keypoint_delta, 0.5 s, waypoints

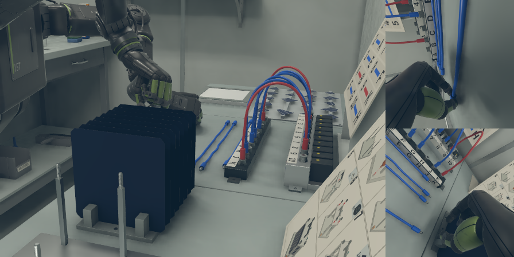R -87 262 918, -7 97 -24, 96 0 -29, 8, tips 15 30 124, 15 63 125, 6 43 74, -10 40 66, -21 39 60. L 8 379 1255, 22 58 78, -96 1 26, 0, tips 14 -39 124, 16 -58 126, 7 -44 66, -9 -41 58, -21 -40 53. Base. Camera 391, 1 31 95, 100 -2 0

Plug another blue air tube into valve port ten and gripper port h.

R508523528495500497504500495t500500500i501499500m500500500r500500500l500500500 L502424509494521485494522485t504491497i502513496m500499497r499499498l500499499 B500500500
